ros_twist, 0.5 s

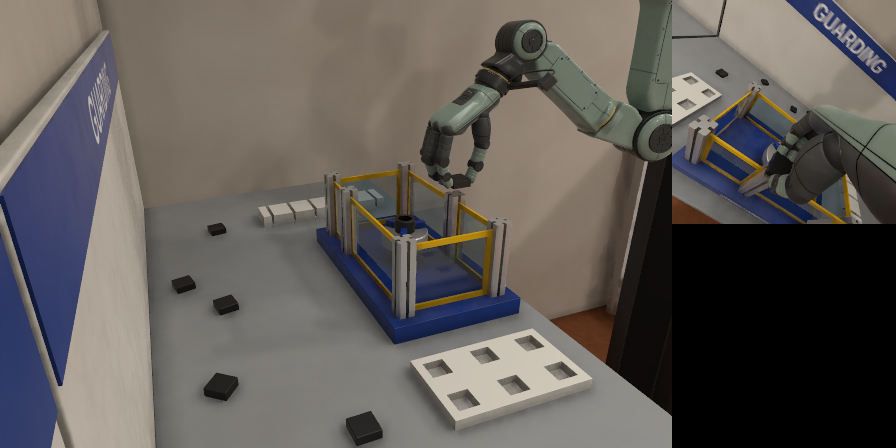R 472 12 205, 1 0 -100, 99 11 1, 31, tips 20 31 148, 27 81 150, 6 81 150, -16 74 145. Base. Camera 900 873 532, -20 -89 -41, -97 23 -4

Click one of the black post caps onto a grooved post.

twist: {linear: {x: 0.004, y: -0.001, z: -0.022}, angular: {x: 0.00, y: 0.00, z: 0.02}}
gripper: {position: 0.016}
thumb: {thumb_x: 0.000, thumb_y: 0.000, thumb_z: 0.000}
index: {index_x: 0.000, index_y: 0.000, index_z: 0.000}
middle: {middle_x: 0.000, middle_y: 0.000, middle_z: 0.000}
ring: {ring_x: 0.000, ring_y: 0.000, ring_z: 0.000}
cmd_vel: {linear: {x: 0.000, y: 0.000}, angular: {z: 0.000}}
